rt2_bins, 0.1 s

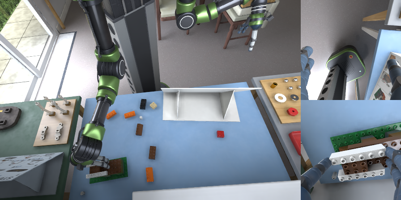R 329 -578 92, 6 -6 -100, 58 82 -1, 93, tips 0 -43 146, 12 64 146, -12 71 147. L 328 441 217, 0 0 -100, 82 -58 0, 126, tips 0 75 145, 12 -74 147, -12 -74 147. Base. Camera 634 -374 863, -46 24 -86, 60 79 -10

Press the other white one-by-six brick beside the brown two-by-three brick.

0 128 128 128 128 128 128 97 128 128 128 128 128 128 128 128 128 128 128 128 128 128 128 0 128 128 128 128 128 128 128 128 128 128 128 128
